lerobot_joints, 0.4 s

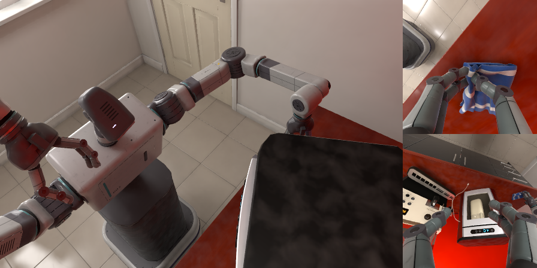R joints 167 45 -63 108 135 -115 -24, 339 -160 1362, 47 17 -87, -34 94 0, 69, tips 0 -44 146, 12 43 146, -12 43 147. L joints 135 83 -107 93 -88 100 51, 539 500 935, 3 2 -100, 76 65 4, 0, tips 0 9 146, 12 -9 146, -12 -7 147. Torso joints 127. Camera 763 -191 1868, -46 42 -78, 75 65 -9
{"right_j1.pos": 167.0, "right_j2.pos": 45.5, "right_j3.pos": -63.3, "right_j4.pos": 107.5, "right_j5.pos": 135.1, "right_j6.pos": -115.1, "right_j7.pos": -24.4, "right_grip.pos": 55, "right_thumb_x.pos": 0.0, "right_thumb_y.pos": -43.7, "right_thumb_z.pos": 145.6, "right_index_x.pos": 11.5, "right_index_y.pos": 42.7, "right_index_z.pos": 146.3, "right_middle_x.pos": -11.5, "right_middle_y.pos": 42.6, "right_middle_z.pos": 146.6, "left_j1.pos": 135.4, "left_j2.pos": 82.6, "left_j3.pos": -107.0, "left_j4.pos": 92.9, "left_j5.pos": -87.6, "left_j6.pos": 99.5, "left_j7.pos": 50.7, "left_grip.pos": 0, "left_thumb_x.pos": 0.0, "left_thumb_y.pos": 8.7, "left_thumb_z.pos": 145.8, "left_index_x.pos": 11.5, "left_index_y.pos": -9.0, "left_index_z.pos": 146.5, "left_middle_x.pos": -11.5, "left_middle_y.pos": -6.5, "left_middle_z.pos": 147.4, "t1.pos": 127.3}

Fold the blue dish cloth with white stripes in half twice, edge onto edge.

{"right_j1.pos": 167.0, "right_j2.pos": 45.5, "right_j3.pos": -63.3, "right_j4.pos": 107.5, "right_j5.pos": 135.1, "right_j6.pos": -115.1, "right_j7.pos": -24.4, "right_grip.pos": 55, "right_thumb_x.pos": 0.0, "right_thumb_y.pos": -43.9, "right_thumb_z.pos": 145.6, "right_index_x.pos": 11.5, "right_index_y.pos": 42.6, "right_index_z.pos": 146.3, "right_middle_x.pos": -11.5, "right_middle_y.pos": 42.9, "right_middle_z.pos": 146.6, "left_j1.pos": 135.4, "left_j2.pos": 82.6, "left_j3.pos": -107.0, "left_j4.pos": 92.9, "left_j5.pos": -87.6, "left_j6.pos": 99.5, "left_j7.pos": 50.7, "left_grip.pos": 0, "left_thumb_x.pos": 0.0, "left_thumb_y.pos": 6.5, "left_thumb_z.pos": 145.3, "left_index_x.pos": 11.5, "left_index_y.pos": -1.6, "left_index_z.pos": 146.0, "left_middle_x.pos": -11.5, "left_middle_y.pos": -2.2, "left_middle_z.pos": 146.5, "t1.pos": 127.3}
